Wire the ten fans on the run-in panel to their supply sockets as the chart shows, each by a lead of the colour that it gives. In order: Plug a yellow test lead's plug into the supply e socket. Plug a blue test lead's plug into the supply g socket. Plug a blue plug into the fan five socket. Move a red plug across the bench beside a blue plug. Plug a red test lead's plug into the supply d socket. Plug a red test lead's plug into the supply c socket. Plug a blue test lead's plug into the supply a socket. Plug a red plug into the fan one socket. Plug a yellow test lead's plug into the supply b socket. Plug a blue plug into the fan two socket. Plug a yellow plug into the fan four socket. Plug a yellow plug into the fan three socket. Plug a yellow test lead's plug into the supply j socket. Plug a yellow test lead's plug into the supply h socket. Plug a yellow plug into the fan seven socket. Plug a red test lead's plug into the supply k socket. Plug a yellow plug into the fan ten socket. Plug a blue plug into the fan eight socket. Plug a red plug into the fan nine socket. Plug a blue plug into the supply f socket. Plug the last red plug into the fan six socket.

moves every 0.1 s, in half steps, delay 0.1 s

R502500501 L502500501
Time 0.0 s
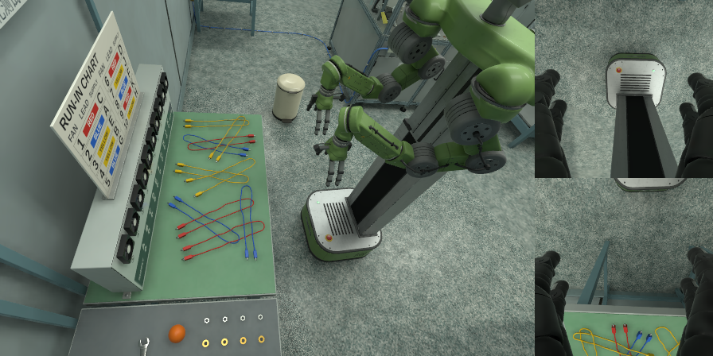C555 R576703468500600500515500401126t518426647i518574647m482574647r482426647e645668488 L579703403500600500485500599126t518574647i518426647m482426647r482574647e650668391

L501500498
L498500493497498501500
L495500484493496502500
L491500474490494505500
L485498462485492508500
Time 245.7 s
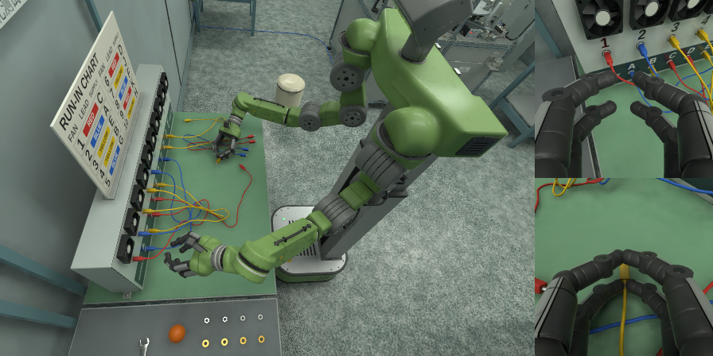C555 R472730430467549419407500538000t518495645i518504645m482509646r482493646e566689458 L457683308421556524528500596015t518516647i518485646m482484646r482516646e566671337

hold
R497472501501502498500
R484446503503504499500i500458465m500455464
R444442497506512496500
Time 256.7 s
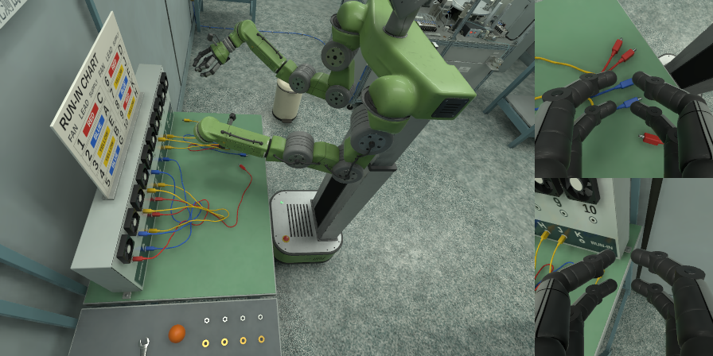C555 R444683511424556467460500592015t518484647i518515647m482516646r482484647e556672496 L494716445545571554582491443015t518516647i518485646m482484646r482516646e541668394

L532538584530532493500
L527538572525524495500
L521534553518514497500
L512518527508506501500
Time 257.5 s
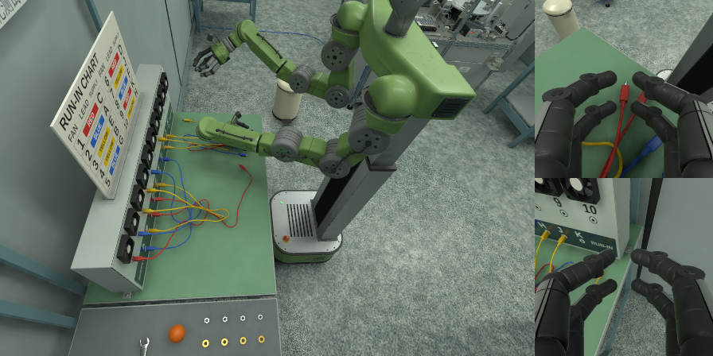C555 R444683511424556467460500592015t518484647i518515647m482516646r482484647e556672496 L500724461559559555569500427015t518516647i518485646m482484646r482516646e535673402

hold
R501498496
hold
hold
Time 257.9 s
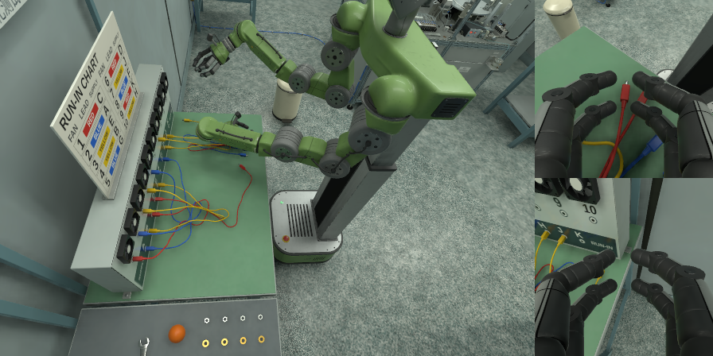C555 R444683511424556467460500592015t518484647i518515647m482516646r482484647e556672496 L500724461559559555569500427015t518516647i518485646m482484646r482516646e535673402

R503498497
hold
hold
Re500488500 L505512510499502504500
L509524518496504505500
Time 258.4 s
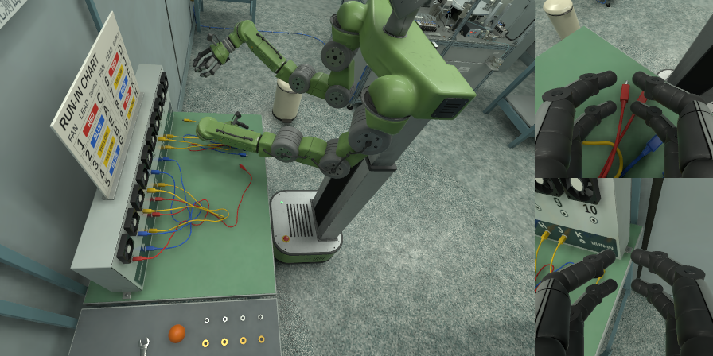C555 R444683511424556467460500592015t518484647i518515647m482516646r482484647e556671496 L500725462558560555568500427015t518516647i518485646m482484646r482516646e535673402

L512528516496504505500
L508524509497502503500
L505514504
L504504499
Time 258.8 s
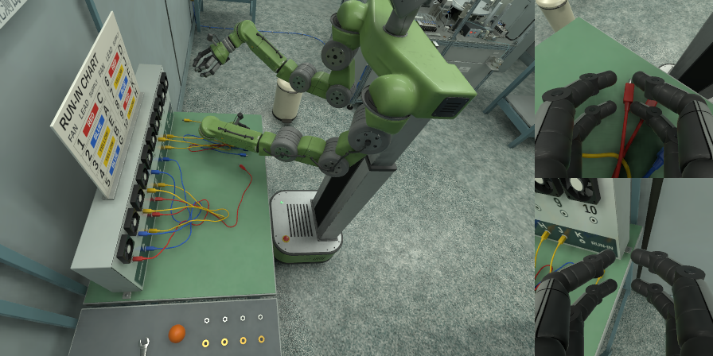C555 R444683511424556467460500592015t518484647i518515647m482516646r482484647e556671496 L501730465558562552567500426015t518516647i518485646m482484646r482515646e535675404

L506500496
L507500492
L509500492
L509502492
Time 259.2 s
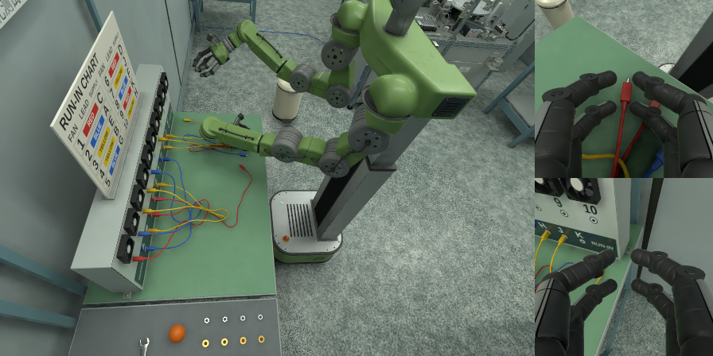C555 R444683511424556467460500592015t518484647i518515647m482516646r482484647e556671496 L502730464558563552567500426015t518516647i518485646m482484646r482514646e536676403

Lr500502501
hold
L503502499r500503501
L503504499t500497500i500502500m500502500r500499501
